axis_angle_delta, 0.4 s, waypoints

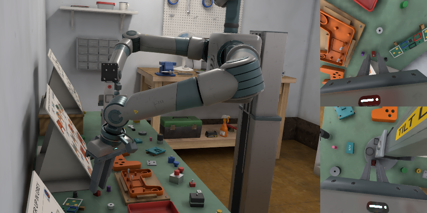R 556 28 38, -7 29 -96, 98 22 0, 18. L 571 559 31, 23 -19 -95, 64 77 0, 24. Base. Camera 478 1505 503, -8 -97 -22, -100 7 6

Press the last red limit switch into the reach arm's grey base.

right position: 0.0 -0.1 0.0; rotation: -0.34 -0.51 0.79 0.6
left position: 0.0 0.0 -0.8; rotation: 0.25 -0.30 0.92 0.6
base: 0.0 0.0 0.0
